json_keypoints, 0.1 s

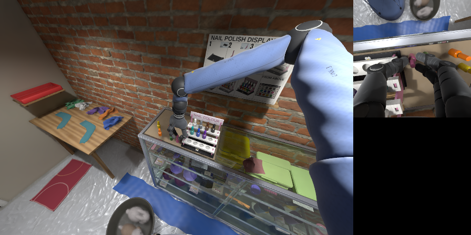R 649 -8 1175, 3 5 -100, 57 82 5, 16, tips 0 -20 176, 15 18 178, -15 18 178. Base. Head 0 40. Camera 143 -5 1768, 76 0 -65, 0 -100 0
{"arm": {"points": [645.9, -13.5, 1294.9, 639.3, -22.7, 1174.1, 659.5, 6.5, 1176.0], "thumb": [0.0, -20.2, 176.5], "index": [15.2, 17.8, 177.8], "middle": [-15.2, 18.0, 177.6]}, "base": [0.0, 0.0, 0.000], "head": [-0.001, 0.701]}

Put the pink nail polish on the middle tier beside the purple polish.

{"arm": {"points": [645.9, -13.6, 1295.0, 641.6, -19.5, 1174.4, 657.3, 3.1, 1175.9], "thumb": [0.0, -15.2, 176.5], "index": [15.2, 13.8, 177.8], "middle": [-15.2, 14.0, 177.6]}, "head": [0.002, 0.701]}
